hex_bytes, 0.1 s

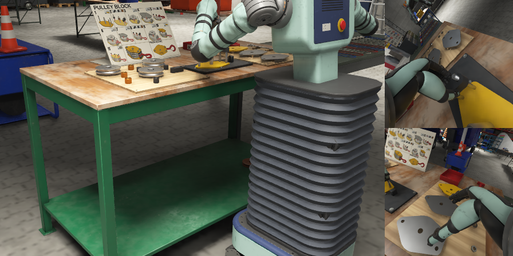R 448 222 2039, -38 85 -36, -69 0 72, 81, tips 13 -10 103, 18 89 104, 3 90 105. L 146 310 1872, 1 100 1, -75 2 -66, 19, tips 13 -24 104, 18 -56 105, 4 -56 106. Base. Camera 1248, 0 35 94, 100 -1 0

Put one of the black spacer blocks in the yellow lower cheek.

8008008008008008000008008008008008008008008008007FF80487C800800800F20800800800800800800800800800800800800
